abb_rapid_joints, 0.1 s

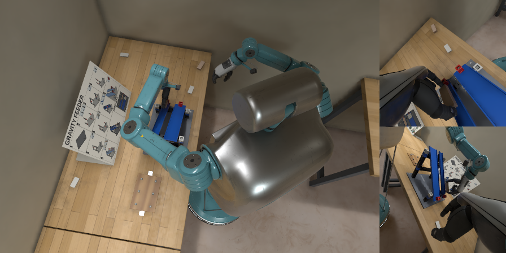R joints 40 43 -41 113 73 -75 -26, 411 -139 210, 0 0 -100, 25 97 0, 21, tips 15 22 125, 15 73 125, 6 43 74. L joints 64 24 -71 79 62 -86 11, 470 137 142, -43 34 -83, -64 54 55, 37, tips 15 -10 125, 15 -80 126, 6 -45 62. Torso joints 373. Base. Camera -54 364 1282, 29 -22 -93, -50 -86 5
T_ROB_R: MoveAbsJ [40.3,42.7,-41.4,113.5,73.3,-74.5,-26.3], vmax, fine, tool0;
T_ROB_R: g_MoveTo 21.4;
T_ROB_R: Set_thumb [15.4,21.5,124.5];
T_ROB_R: Set_index [15.0,72.7,125.2];
T_ROB_R: Set_middle [6.4,43.2,73.7];
T_ROB_L: MoveAbsJ [64.1,23.8,-70.9,78.9,62.0,-86.3,11.0], vmax, fine, tool0;
T_ROB_L: g_MoveTo 37.4;
T_ROB_L: Set_thumb [15.5,-10.1,124.8];
T_ROB_L: Set_index [15.3,-80.3,125.8];
T_ROB_L: Set_middle [6.1,-44.8,62.3];
Set_torso [373.3];
Set_base [0.0,0.0,0.0];

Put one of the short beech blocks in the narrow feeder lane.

T_ROB_R: g_MoveTo 21.9;
T_ROB_R: Set_thumb [15.5,21.6,124.6];
T_ROB_R: Set_index [15.1,73.2,125.4];
T_ROB_R: Set_middle [6.4,43.3,73.9];
T_ROB_L: MoveAbsJ [63.2,24.5,-71.1,79.6,61.6,-85.6,11.1], vmax, fine, tool0;
T_ROB_L: g_MoveTo 22.5;
T_ROB_L: Set_thumb [15.3,-18.7,124.3];
T_ROB_L: Set_index [16.0,-71.6,125.2];
T_ROB_L: Set_middle [6.1,-44.8,62.2];
Set_base [-0.1,-0.1,0.0];
